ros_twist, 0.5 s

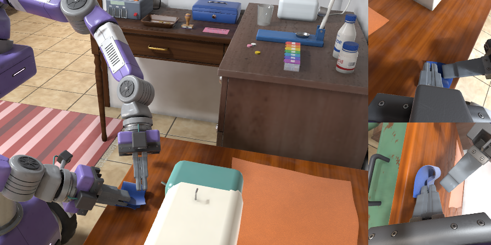R 587 -206 783, 70 51 -49, 40 29 87, 3. L 623 -177 805, 28 -65 -71, -92 -39 0, 2. Camera 872 -837 1390, -20 84 -51, 97 25 3

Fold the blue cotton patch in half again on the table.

right_twist: {linear: {x: -0.014, y: 0.006, z: 0.004}, angular: {x: 0.32, y: -0.49, z: -0.21}}
right_gripper: {position: 0.000}
left_twist: {linear: {x: 0.004, y: 0.007, z: 0.025}, angular: {x: 0.00, y: 0.00, z: 0.00}}
left_gripper: {position: 0.006}
